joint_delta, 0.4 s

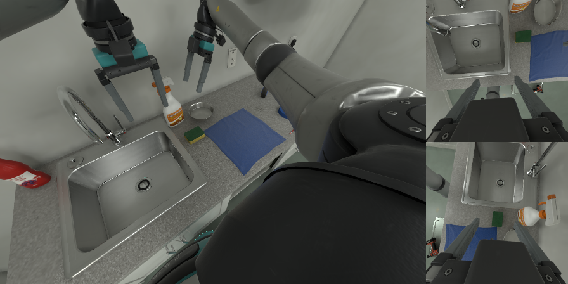R joints 71 40 -40 56 -100 107 101, 506 -272 312, 0 40 -91, 100 0 0, 80. L joints 97 4 -81 81 96 -100 78, 393 -79 365, 0 0 -100, 0 -100 0, 80. Torso joints 468. Camera 70 -44 599, 48 -36 -80, -59 -80 0

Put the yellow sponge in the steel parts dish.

R503502493499505498500500 L505500495499505503499500 T489
